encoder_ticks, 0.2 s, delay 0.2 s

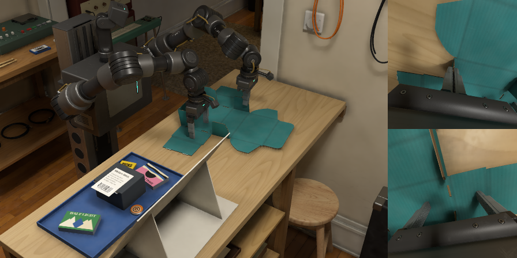R joints 129 -2 -113 84 -69 39 168, 525 -11 865, 5 1 -100, 14 -99 0, 110. L joints 132 7 -139 67 -72 56 -33, 606 211 900, -4 0 -100, 14 -99 0, 2. Torso joints 455. Base. Camera 1380 -1246 1879, -48 67 -56, 82 57 -1
3519,2027,758,3005,1265,2487,3959,110,3548,2128,468,2807,1228,2684,1670,2,455,0,0,2048

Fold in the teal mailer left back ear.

3508,2029,756,3010,1271,2475,3963,110,3594,2230,598,3008,1260,2460,1831,3,454,0,0,2048
